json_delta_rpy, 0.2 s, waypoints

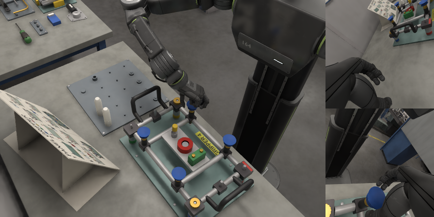R 319 -105 154, 0 0 -100, -61 79 0, 49, tips 13 9 104, 20 70 105, 5 71 105, -8 33 53, -18 33 48. L 435 508 234, 0 0 -100, -64 77 0, 32, tips 12 -17 104, 20 -61 106, 5 -62 105, -8 -34 55, -18 -33 50. Base. Camera 891 315 943, -47 -46 -76, -71 70 1

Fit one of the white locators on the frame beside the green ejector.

{"right": {"position": {"x": -0.5, "y": -0.6, "z": 14.2}, "rotation": {"roll": 0.4, "pitch": -0.3, "yaw": 0.0}, "grip": 0.63, "thumb": {"thumb_x": 0.1, "thumb_y": -1.2, "thumb_z": -0.2}, "index": {"index_x": -0.1, "index_y": 1.2, "index_z": -0.2}, "middle": {"middle_x": 0.0, "middle_y": 0.9, "middle_z": -0.2}, "ring": {"ring_x": 0.0, "ring_y": 0.9, "ring_z": 2.3}, "little": {"little_x": 1.0, "little_y": -0.7, "little_z": 1.5}}, "left": {"position": {"x": -0.2, "y": -0.6, "z": 0.5}}}
